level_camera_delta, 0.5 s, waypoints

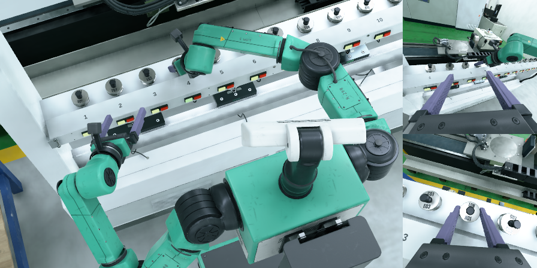R -103 1408 857, -28 84 47, 86 0 52, 47. L -221 1234 607, 14 46 88, 94 -34 3, 80. Camera 2338, -3 91 41, 100 3 0

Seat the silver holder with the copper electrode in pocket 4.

R500502499500500500519 L500500500500500500500
